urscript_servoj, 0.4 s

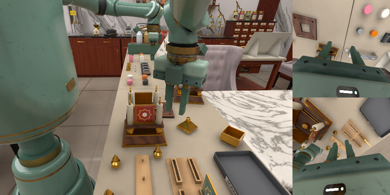R joints 92 26 -106 101 -119 88 -5, 425 -92 185, 0 0 -100, 82 -57 0, 24. L joints 64 71 -69 101 112 -103 57, 419 418 201, 0 0 -100, 7 100 0, 59. Torso joints 456. Base. Camera 325 -437 386, 7 89 -44, 100 -7 2
servoj([1.6069, 0.4513, -1.8556, 1.7637, -2.0829, 1.5312, -0.0846]) # right
rq_move(199) # right
servoj([1.1213, 1.2475, -1.2043, 1.7653, 1.9626, -1.8041, 0.9916]) # left
rq_move(118) # left
set_torso([0.456])
set_base([0.000, 0.000, 0.0000])

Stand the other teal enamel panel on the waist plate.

servoj([1.5896, 0.5632, -1.9278, 1.6887, -2.0436, 1.4257, -0.5019]) # right
servoj([1.1216, 1.2470, -1.2046, 1.7651, 1.9625, -1.8050, 0.9922]) # left
